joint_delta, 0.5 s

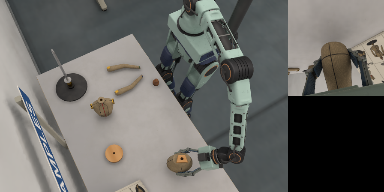R joints -79 82 -6 58 -46 63 134, 370 501 90, 66 -33 -67, 45 89 0, 82. Torso joints 455. Base. Camera 645 615 1344, -21 -36 -91, -88 48 1

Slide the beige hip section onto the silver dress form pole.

R523351482646525511499487 B500500500
